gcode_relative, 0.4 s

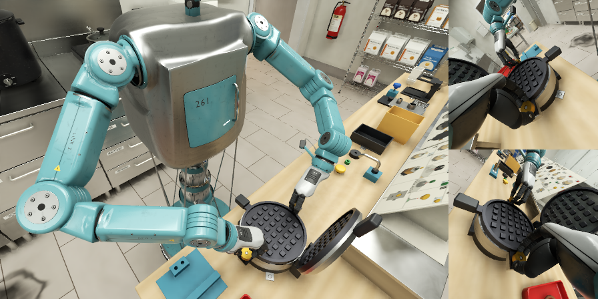R 440 -153 890, 3 5 -100, 56 83 6, 20, tips 15 29 124, 22 63 124, 4 65 125. L 444 82 889, 1 -5 -100, -16 99 -6, 22, tips 15 -28 124, 21 -65 125, 4 -64 124. Base. Camera 578 -393 1495, -53 52 -67, 68 73 4

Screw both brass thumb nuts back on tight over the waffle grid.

T1 G91 G1 X2.5 Y0.1 Z0.4 A0.2 B-0.2 C-44.4 S5.4
T1 M100 (thumb) -1.2 -7.9 5.1
T1 M100 (index) 0.3 5.6 3.3
T1 M100 (middle) 0.4 2.9 1.4
T2 G91 G1 X-0.3 Y0.8 Z0.1 A-0.3 B-0.2 C-42.0 S6.4
T2 M100 (thumb) 0.0 2.3 1.1
T2 M100 (index) 0.4 -1.2 1.0
T2 M100 (middle) 0.9 -0.5 -0.4
